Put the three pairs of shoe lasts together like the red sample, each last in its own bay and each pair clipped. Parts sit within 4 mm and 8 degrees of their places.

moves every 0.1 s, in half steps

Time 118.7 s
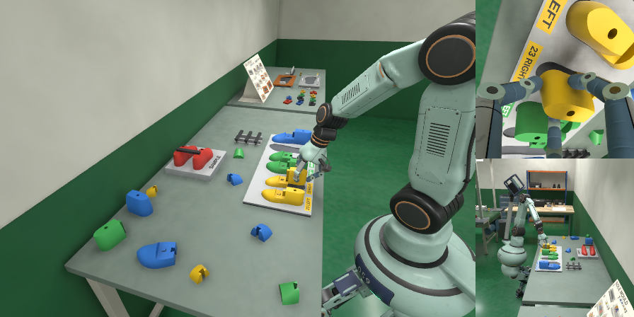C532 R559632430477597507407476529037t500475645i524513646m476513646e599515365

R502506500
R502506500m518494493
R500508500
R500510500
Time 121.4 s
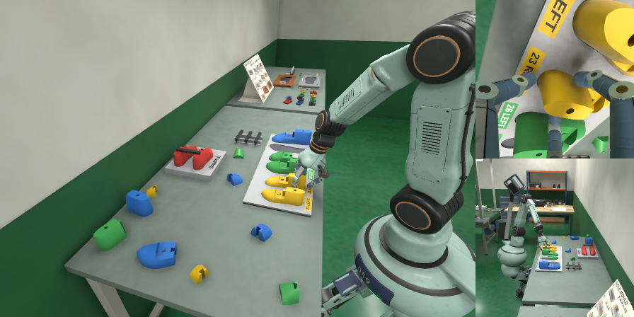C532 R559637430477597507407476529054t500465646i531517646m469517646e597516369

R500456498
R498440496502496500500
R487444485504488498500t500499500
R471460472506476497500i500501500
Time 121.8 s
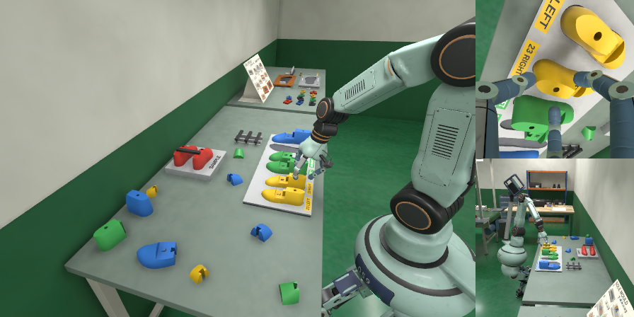C532 R557626428477597508406476522054t500465646i531517646m469517646e602514361

R452478456510460495500
R436494437513444493500
R423500424517432492500
R419500421517430492500t500499500i501500500m499501500
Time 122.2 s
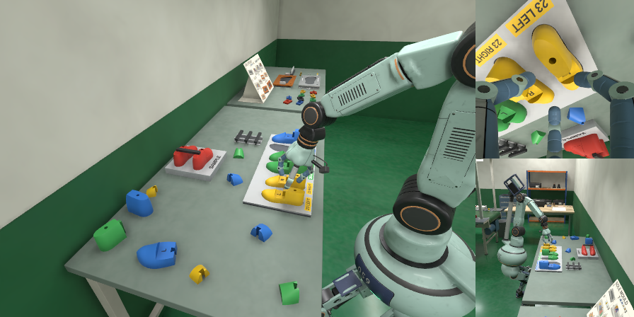C532 R543624414479597510404482477055t500464646i531518646m469517646e606514357

R419498421517430492500
R416500417515426493500
R416502417515428493500
R416506417515428493500
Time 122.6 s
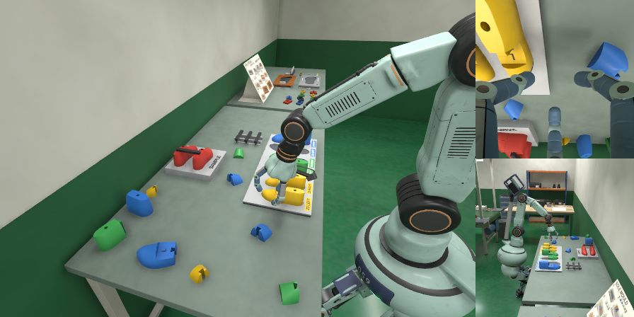C532 R525624396480597512429494430056t500464646i531518646m468518646e604514360

R416508417515426491500
R416508417515426491500
R416510415515428491500
R418512417515428489500
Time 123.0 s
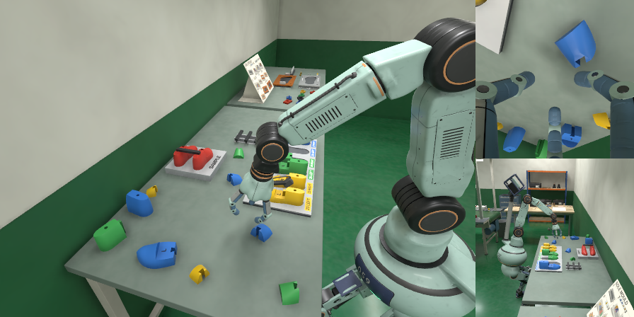C532 R507626379482597514477509403057t500464646i531518646m468518646e592517362

R416512417513428489500
R416510417513428489500
R417510419513428489500
R417512419513428489500
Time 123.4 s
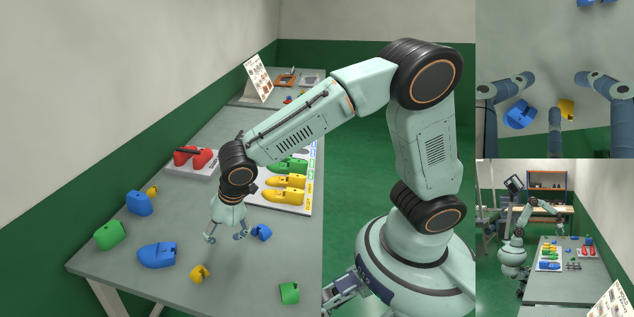C532 R489628361484598515532519407057t500464646i531518646m468518646e576524359

R423514422513432491500
R429516428511438491500
R447516446507454493500
R467518469504472496500
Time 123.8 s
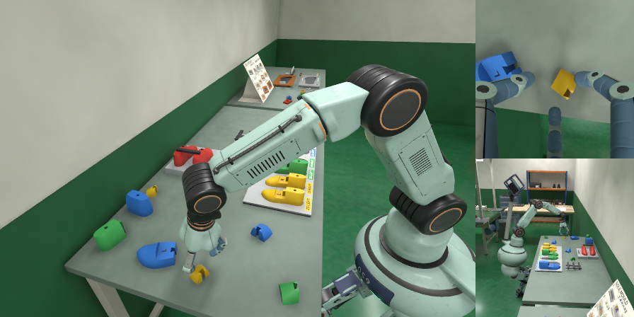C532 R475631347485598516567522429057t500464646i531518646m468518646e563533353

R485512485502486500500
hold
hold
R500510500
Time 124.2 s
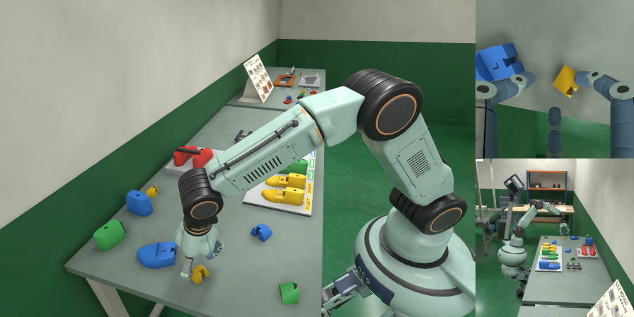C532 R474632346484597516569523432057t500464646i531518646m468518646e561535352

R498522500500498500500
R498536500
R500544500
R500540500
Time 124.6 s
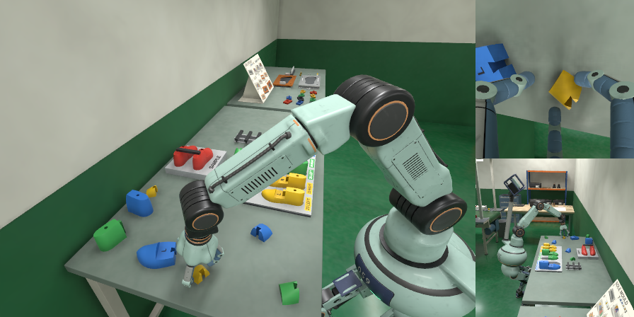C532 R474641346484597516570523433057t500464646i531518646m468518646e559537352

R500526500
R500512500
R500504500
Rt500505500i495498500m504498500
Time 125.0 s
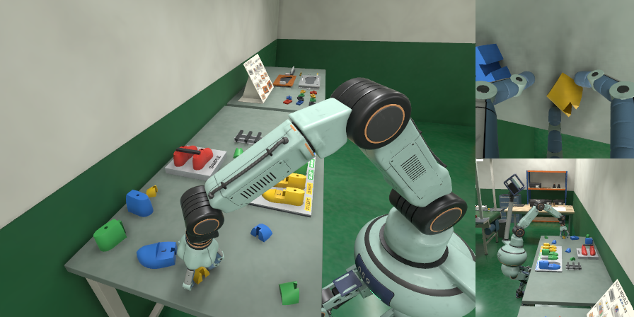C532 R474643346484597516570523432056t500464646i531518646m468518646e557539351

Rt500511500i490495500m509495500
Rt500511500m509495500
R500500500t500511500i490494500m509495500
Rt500506500i499500500m501500500
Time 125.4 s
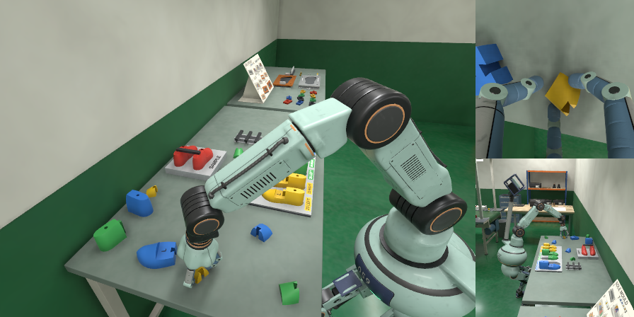C532 R474643346484597516570523432038t500477646i525513647m474514647e557539351

Rt500501499i495498498m505498498
Rt500502497i490496495m511496495
Rt500506496i484493493m516492493
hold
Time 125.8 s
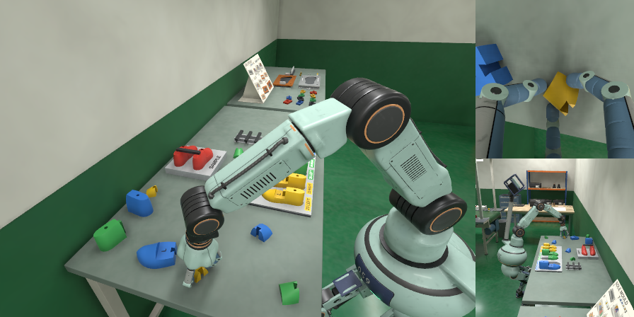C532 R474643346484597516570523432032t500481643i525510646m474510645e557539351

hold
hold
Rm515497495
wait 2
R500484500
R502466502498504500500
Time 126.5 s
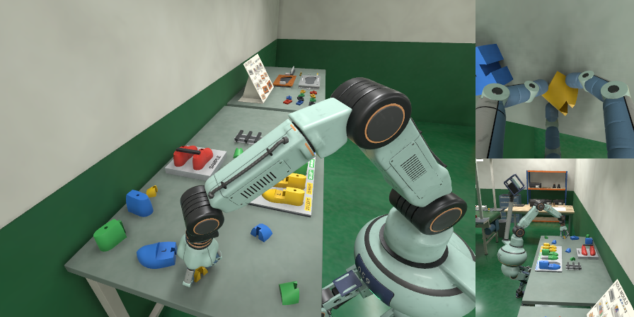C532 R474642346484597516570523432032t500482643i525510646m474510645e558538351

R507454507496516502500
R513452513494530505500
R520466522491552507500
R529482532487574509500m516497495
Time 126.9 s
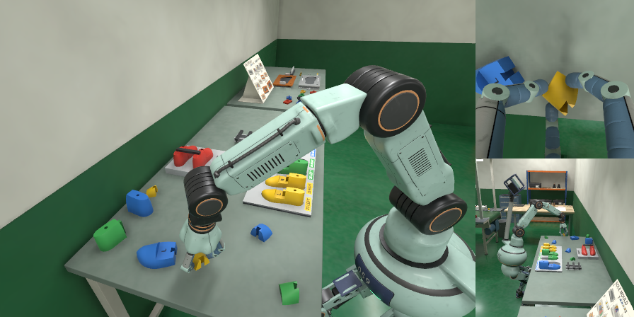C532 R477633349484598515551521417032t500482643i525510646m474510645e563533353

R531490537485586511500
R534492539483590514500
R534492539483594514500
R536492539483592512500
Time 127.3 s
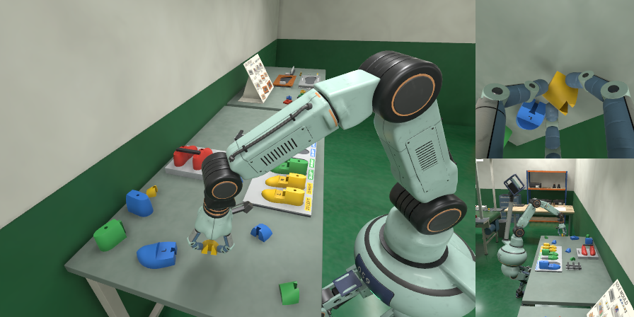C532 R484631357484598514485511402032t500482643i525509646m475510646e570528357

R536494539483592512500
R536494541483594512500
R534492539485592511500
R534492539485592509500
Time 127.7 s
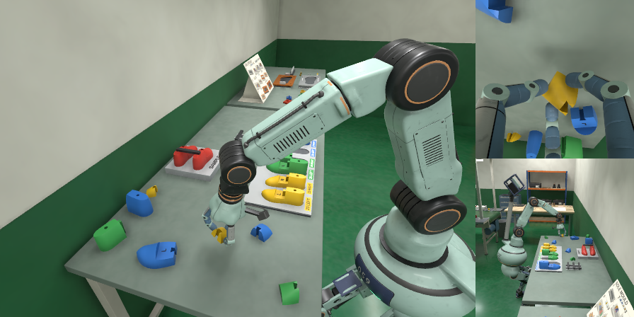C532 R492629365484598513425496434031t500482643i525509646m475510646e576524360

R536492539483594510500
R536492539483594512500
R536492539485592511500
R536494539485594509500
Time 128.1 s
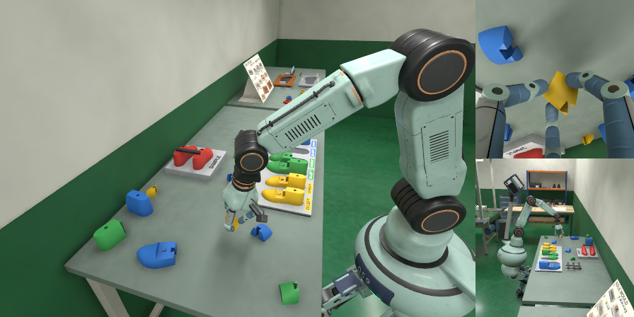C532 R499628374484598511401484501031t500482643i525509646m475510646e583520362

R534494539483592510500
R534492539483592510500
R536492539485594509500
R536492539485592507500i484497494
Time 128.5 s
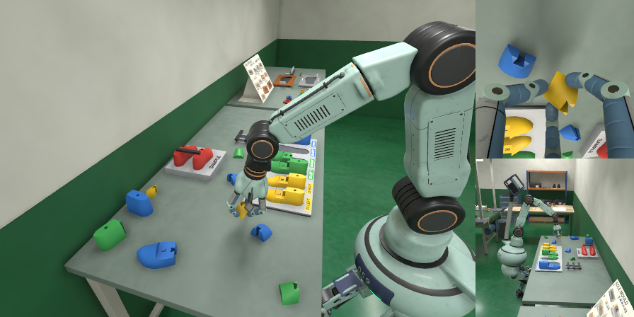C532 R507626382484598510428481567031t500482643i525509646m475510646e589518363

R536492539485592507500
R534492539485592507500
R536492539485592507500
R536492539485592507500
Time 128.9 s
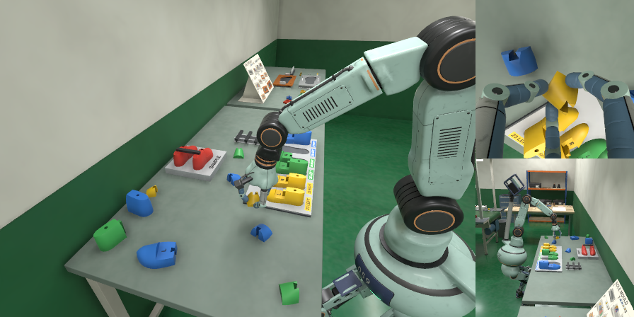C532 R514624391485598509489490599031t500482643i525509646m475510646e594516363

R536494539485594507500m516498494
R534494539485592507500
R534492539485592507500t500501500
R535492537484592505500
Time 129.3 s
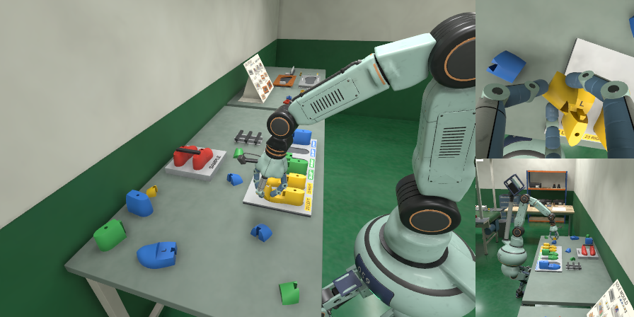C532 R522623400484599507557503582031t500482643i525509646m475510646e598515362

R535494537486592505500
R534494539486594505500
R534492539484594505500
R534494539484592505500
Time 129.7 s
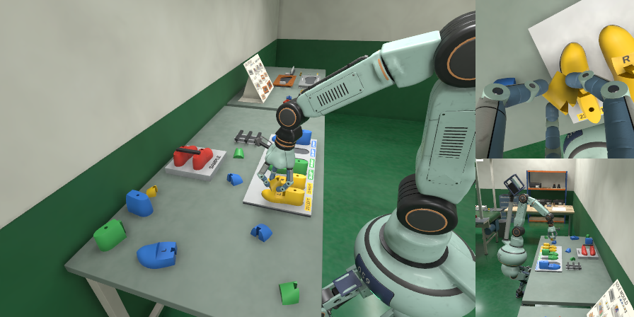C532 R530621409485599506596514523031t500482643i525509646m475510646e600515362

R529504534488578503500
R525514528490564503500
R516524517494542501500i484498494
R509528507498520500500
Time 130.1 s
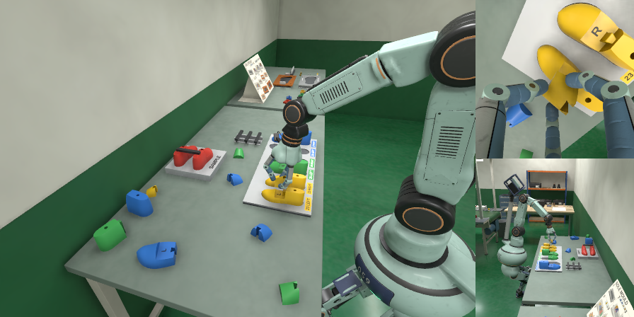C532 R535624415485599505595516474031t500482643i525509646m475510646e599515363

R502520502
Rm516497494
R500500500
R500500500500500500500
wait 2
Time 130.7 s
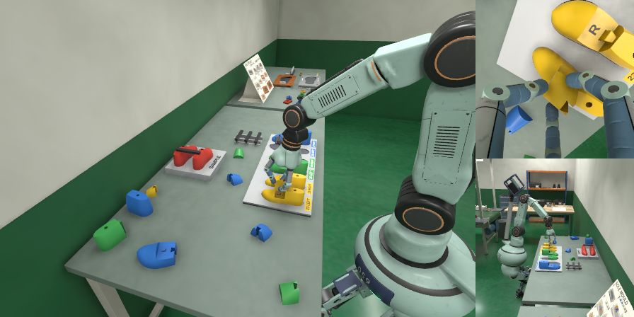C532 R536626415485599506595516471031t500482643i525510646m475510646e598515364

hold
R502504500498500498500
R502506498
R502508500
R502510500
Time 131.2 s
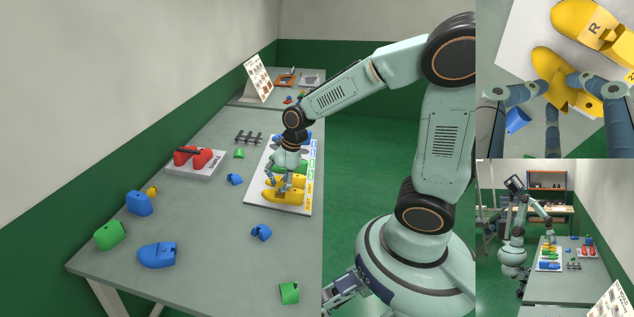C532 R536628415486599505595515471031t500482643i525510646m475510646e597515364

R502510500
R502510498
R502510498
R502512500
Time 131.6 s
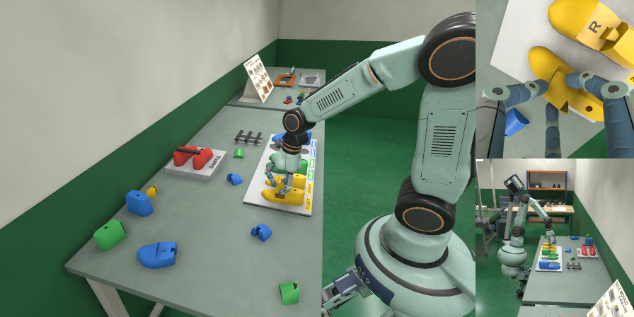C532 R536630415486599505595515471031t500482643i525510646m475510646e596516365

R502512500
R500510500
R500510500
R500510500
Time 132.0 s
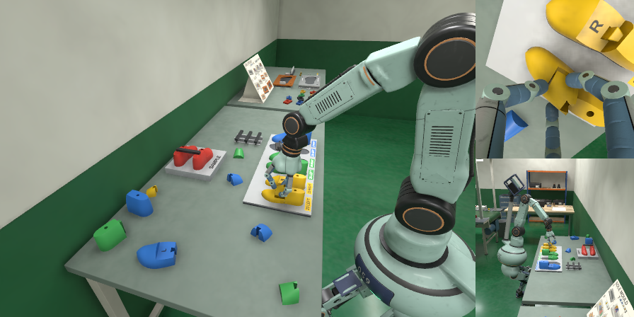C532 R537632415486599505595515471031t500482643i525510646m475510646e595516366

R500510500
R500510500
R500508500
R500506500
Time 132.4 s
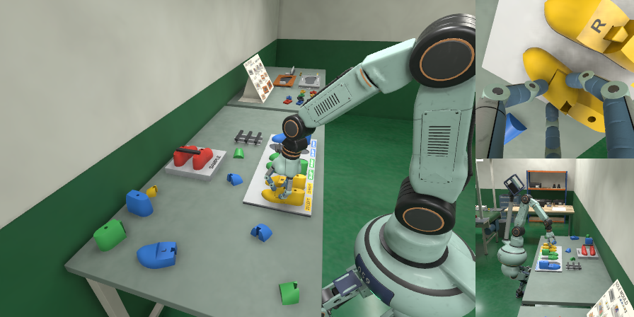C532 R537634415486599505595515471031t500482643i525510646m475510646e594516367

R500506500
R500500500
Rt500497501i488501496m512500496
Rt500497501i489502497m510501497
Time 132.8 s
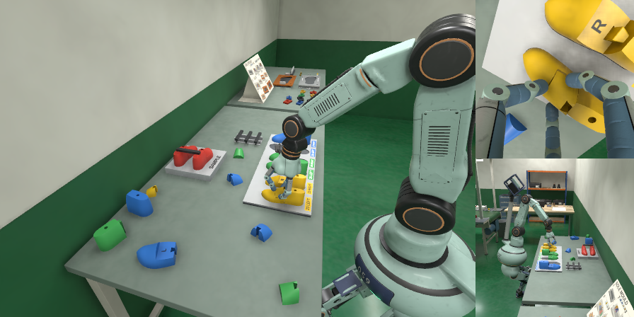C532 R536635415486599505595515471032t500482643i525510646m475510646e594516367

Rt500498501i488501497m511500497
Rt500501500i488497496m511497496
Rt500502499i487496496m512496496
Rt500503499i486495495m513496495
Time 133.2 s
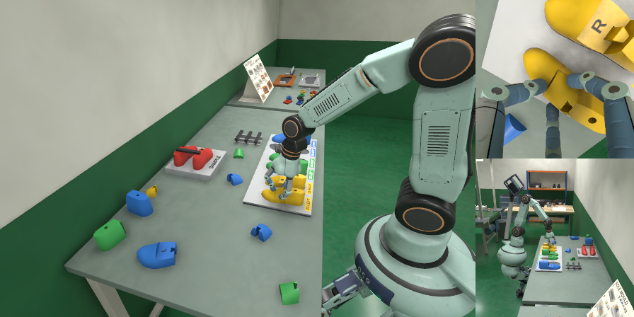C532 R536635415486599505595515471033t500481644i524510646m475511646e594516367

Rt500503499m515496495
Ri486496495m514495495
R502500500t500499500i489497496m511497496
Rt500492502i497502499m503502499
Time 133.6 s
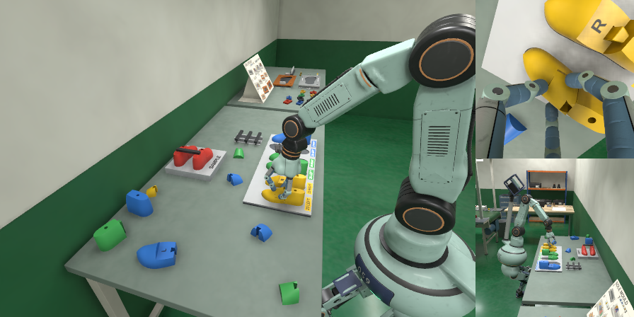C532 R537635415486599505595515471031t500482643i524509646m474509645e594516367

Rt500486503i504506501m497506501
Rt500486503i506507501m495507501
Ri505508501m496507501
Ri503504500m498504500
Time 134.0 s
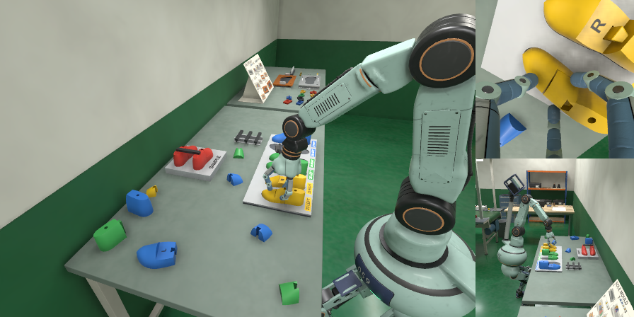C532 R537635415486599505595515471050t500467647i529516647m471516646e594516367

Rm500501500
hold
R500488500i500499500
R500472498500498500500
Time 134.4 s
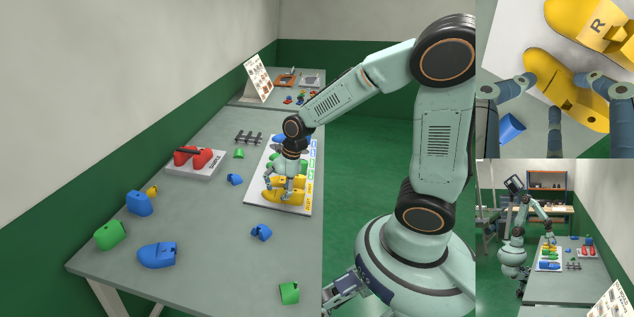C532 R537634415486599505595515471052t500466647i530517646m471517646e594516366

R499458494502488500500
R497450488504476500500i500501500m499500500
R496464476506454497500i500501500
R497486464510430497500t500499500m499501500
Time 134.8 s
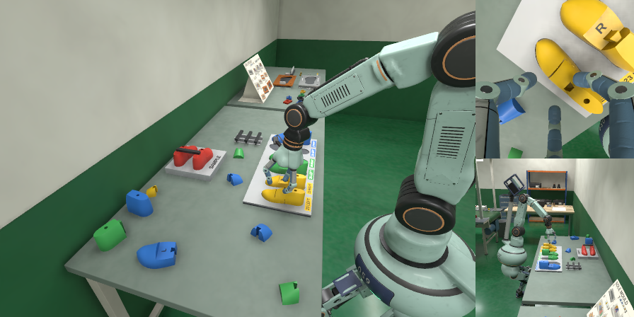C532 R536625412486599505599515492052t500466647i530517646m470517646e600515362

R496496456512416497500i501500500
R496498454512408497500t500498500i501500500m499501500
R490500457512406499500t500499500
R486500459512408499500t500499500i501501500
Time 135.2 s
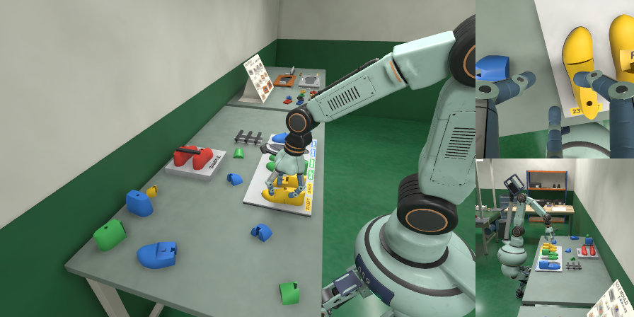C532 R535624402484599504582511556055t500464647i531517646m469518646e605514359

R484500459514406499500m499500500
R485500461514408499500t500499500i501501500
R485502463514408499500
R485502461514408499500t500499500i501500500m499501500
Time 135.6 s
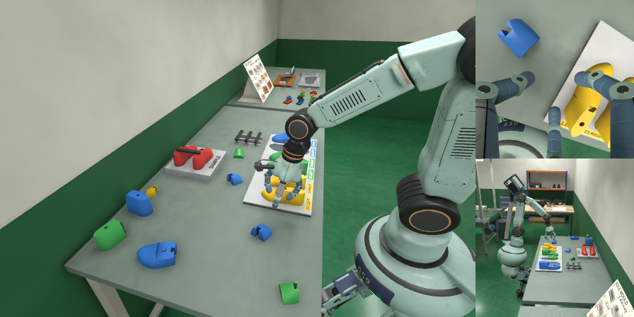C532 R531624393483598504525501597056t500464647i531518646m469518646e606514359

R487502461514408499500
R487502461514408499500t500499500i501501500m499501500
R489504461516406499500i501501500
R489504461516408499500t500499500i501501500m499501500
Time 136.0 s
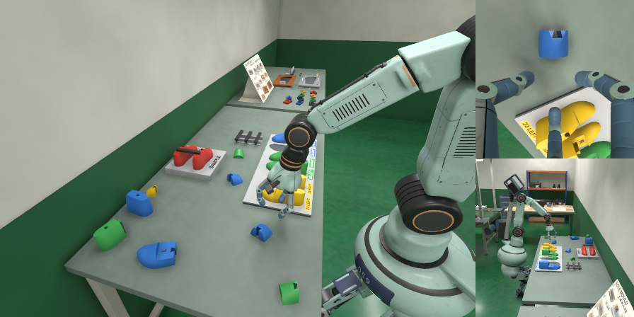C532 R528625384482598503456489589058t500463647i532519646m468519646e607514359

R491502461516408499500t500499500
R490502459516408501500t500498500i501500500m499501500
R492504459516408501500t500499500m499500500
R495504460516408499500t500499500i501501500m499500500
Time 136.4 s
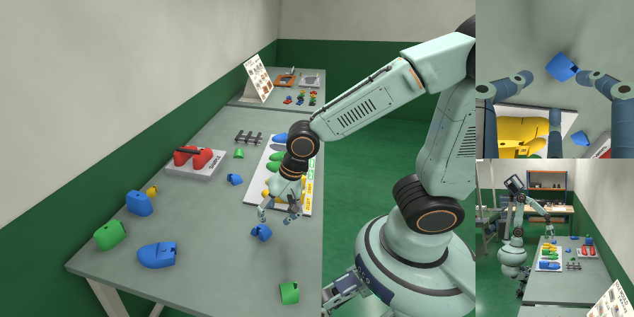C532 R526626375480598503410481538061t500461647i533519646m467520646e608514360

R495502460516406499500m499500500
R494502458516408501500t500499500i501501500m499501500
R496502458518410500500
R498502458518408500500t500499500i501500500m499501500
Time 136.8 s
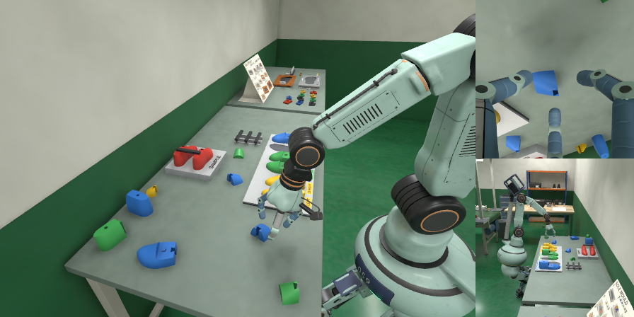C532 R526626366479598502407481468063t500460647i534520646m466520646e608513360

R498504458518408500500i501500500
R498504460518408500500m499500500
R500504460518408500500
R502504460520408500500
